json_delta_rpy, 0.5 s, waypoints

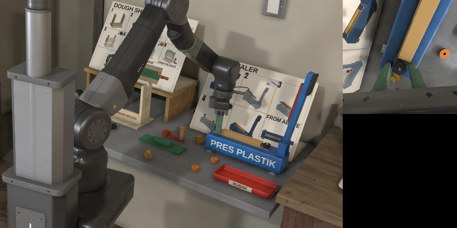R 570 -290 82, 0 0 -100, -97 -23 0, 32. Base. Camera -1113 -568 866, 88 24 -40, 30 -95 10

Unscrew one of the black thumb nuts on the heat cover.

{"arm": {"position": {"x": 0.7, "y": 0.2, "z": 0.0}, "rotation": {"roll": 0.0, "pitch": 0.2, "yaw": -56.8}, "grip": 0.12}, "base": {"forward": 0.1, "left": 0.0, "turn_left": 0.0}}
